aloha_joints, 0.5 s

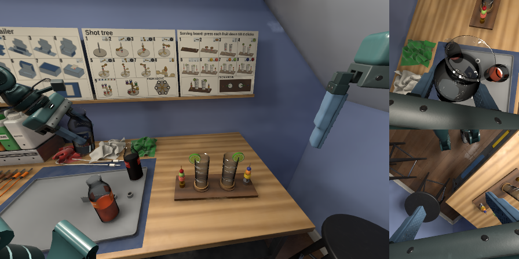R joints 120 29 -72 100 -55 115 -97, 338 -101 406, 0 0 -100, 0 100 0, 110. L joints 109 111 -79 103 109 -91 116, 319 531 283, 50 -25 -83, -78 -54 -31, 59. Torso joints 435. Base. Head 26 29. Camera 111 40 511, 79 38 -48, 43 -90 0
[1.911, 1.939, -1.371, 1.805, 1.895, -1.591, 2.032, 0.53, 2.100, 0.512, -1.253, 1.743, -0.960, 2.004, -1.694, 1.00, 0.435, 0.000, 0.000, 0.000, 0.450, 0.499]

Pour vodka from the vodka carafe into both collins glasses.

[1.836, 1.683, -1.372, 1.971, 1.726, -1.427, 2.132, 0.42, 2.100, 0.514, -1.253, 1.744, -0.960, 2.004, -1.694, 1.00, 0.436, 0.000, 0.000, 0.000, 0.449, 0.499]
